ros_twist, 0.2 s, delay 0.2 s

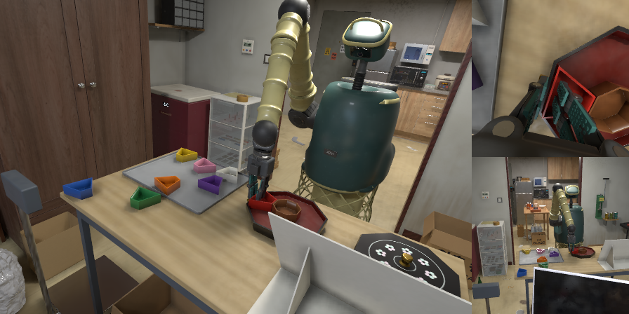R 645 -88 55, 0 0 -100, -8 100 0, 21. Camera 1378 352 565, -73 -55 -40, -63 77 9

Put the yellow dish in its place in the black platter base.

twist: {linear: {x: -0.001, y: 0.001, z: 0.014}, angular: {x: 0.00, y: 0.00, z: 0.00}}
gripper: {position: 0.022}
